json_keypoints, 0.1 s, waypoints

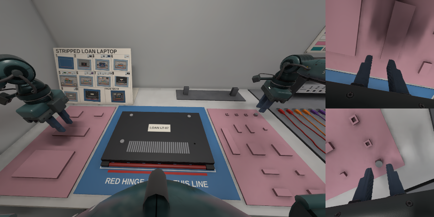R 493 -498 57, 0 0 -100, 95 -32 0, 25. L 392 351 90, 0 0 -100, 100 -7 0, 28. Base. Head -2 41. Camera 113 -3 402, 75 -3 -66, -4 -100 0
{"right": {"points": [492.5, -497.6, 177.1, 471.7, -490.5, 57.0, 514.5, -504.9, 57.2]}, "left": {"points": [391.9, 351.2, 210.1, 415.7, 349.0, 90.0, 367.5, 352.6, 90.1]}, "base": [0.0, 0.0, 0.000], "head": [-0.041, 0.719]}

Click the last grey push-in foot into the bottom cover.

{"right": {"points": [493.3, -496.5, 164.0, 471.4, -489.3, 44.1, 514.0, -504.1, 43.9]}, "left": {"points": [391.5, 350.5, 210.0, 415.2, 348.3, 90.0, 367.1, 351.9, 90.1]}, "head": [-0.037, 0.719]}
